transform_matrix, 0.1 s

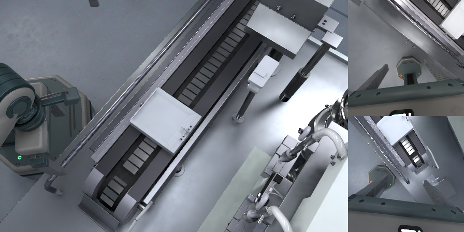R 426 -466 361, 0 0 -100, 0 -100 0, 128. L 522 -8 348, 0 0 -100, 0 -100 0, 128. Camera 646 -702 1053, 6 35 -93, 99 -15 1
right matrix: 1.000 -0.002 0.001 0.426 -0.002 -1.000 0.002 -0.466 0.001 -0.002 -1.000 0.361; gripper: 0.128
left matrix: 1.000 0.001 -0.001 0.522 0.001 -1.000 0.001 -0.008 -0.001 -0.001 -1.000 0.348; gripper: 0.128

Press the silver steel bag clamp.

left matrix: 1.000 0.001 -0.001 0.523 0.001 -1.000 0.001 -0.008 -0.001 -0.001 -1.000 0.348
